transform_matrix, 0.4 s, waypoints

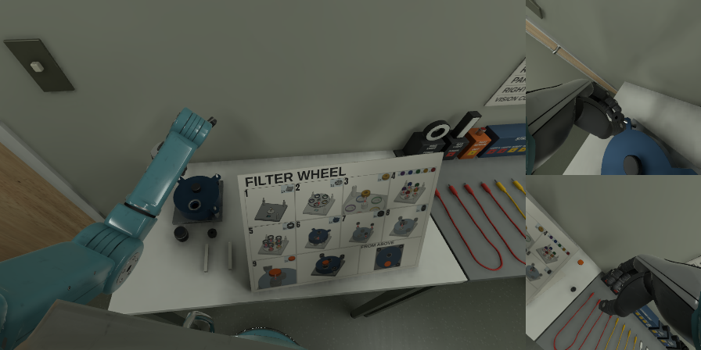R 468 -438 343, 0 0 -100, 92 39 0, 34, tips 15 22 125, 24 72 125, 6 71 125. L 497 335 89, 0 0 -100, -9 -100 0, 17, tips 16 -30 124, 23 -62 125, 6 -61 125. Base. Head 10 52. Camera 121 14 620, 60 11 -79, 18 -98 0
right matrix: -0.387 0.922 0.002 0.468 0.922 0.387 0.003 -0.438 0.002 0.003 -1.000 0.343; gripper: 0.034; thumb: 0.015 0.022 0.125; index: 0.024 0.072 0.125; middle: 0.006 0.071 0.125
left matrix: 0.996 -0.094 -0.001 0.497 -0.094 -0.996 0.004 0.335 -0.001 -0.004 -1.000 0.089; gripper: 0.017; thumb: 0.016 -0.030 0.124; index: 0.023 -0.062 0.125; middle: 0.006 -0.061 0.125
base: 0.000 0.000 0.000
head: 0.181 0.909

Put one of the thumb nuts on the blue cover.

right matrix: -0.387 0.922 0.002 0.467 0.922 0.387 0.003 -0.438 0.002 0.003 -1.000 0.343; thumb: 0.015 0.022 0.124
left matrix: 0.996 -0.095 0.000 0.498 -0.095 -0.996 0.004 0.335 -0.001 -0.004 -1.000 0.080; gripper: 0.002; thumb: 0.017 -0.044 0.120; index: 0.022 -0.055 0.123; middle: 0.006 -0.054 0.122
